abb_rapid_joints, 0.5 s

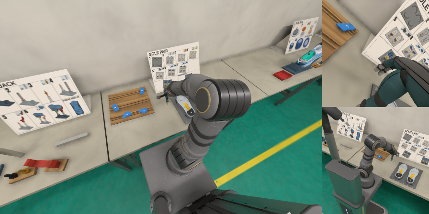R joints 85 9 71 133 -50 10 45, 441 -94 73, 0 0 -100, 96 -27 0, 77, tips 12 -6 104, 18 84 105, 3 84 106. Torso joints 481. Base. Head -23 54. Camera 6 131 643, 54 -23 -81, -39 -92 0
MoveAbsJ [84.9,9.0,71.2,133.2,-49.8,10.4,45.2], vmax, fine, tool0;
g_MoveTo 76.9;
Set_thumb [12.5,-5.7,104.2];
Set_index [17.7,83.7,105.3];
Set_middle [3.1,83.9,105.6];
Set_torso [481.2];
Set_base [0.0,0.0,0.0];
Set_head [-22.8,54.5];

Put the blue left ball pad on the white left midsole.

MoveAbsJ [46.5,25.3,52.0,115.4,-72.9,27.7,72.6], vmax, fine, tool0;
g_MoveTo 80.0;
Set_thumb [12.6,-6.0,104.2];
Set_index [17.7,85.2,105.3];
Set_middle [3.1,86.1,105.5];
Set_base [0.0,0.1,0.0];
